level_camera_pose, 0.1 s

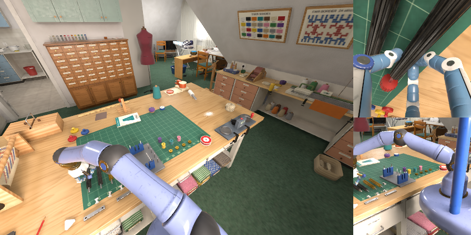R -528 722 408, -12 97 19, -85 0 -53, 14, tips 0 -24 146, 8 6 143, -8 7 142. Camera 749, 0 60 80, 100 0 0
R368681352488597519415500447014t500500500i500500500m500500500

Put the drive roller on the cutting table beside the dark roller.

R368681352488597519415500447000t500523488i500485495m499486497
